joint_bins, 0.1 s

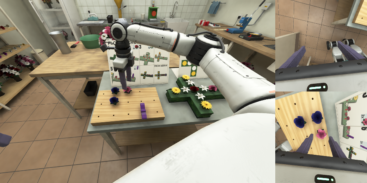R joints 92 29 -83 81 91 -98 5, 526 -153 77, -1 0 -100, 73 -68 0, 62. L joints 109 69 -81 119 -70 110 -126, 352 309 174, 0 0 -100, 0 -100 0, 128. Torso joints 353. Base. Head -26 46. Camera 142 -34 427, 62 -30 -73, -44 -90 0

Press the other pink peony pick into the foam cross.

128 128 128 128 128 128 128 124 128 128 128 128 128 128 128 255 128 128 128 128 128 128
